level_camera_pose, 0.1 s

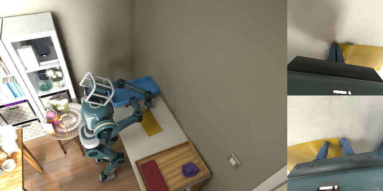R -3 1676 1316, 18 98 7, -40 1 92, 44. L 125 1676 1350, 6 99 -14, 39 -16 -91, 2. Base. Camera 2451, 3 73 68, 100 -4 0
R499919579518598507460501592044 L531919588506599486539484409002 B500500500

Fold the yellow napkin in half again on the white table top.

R499920579518598507460501592039 L531920588506599486539485409000
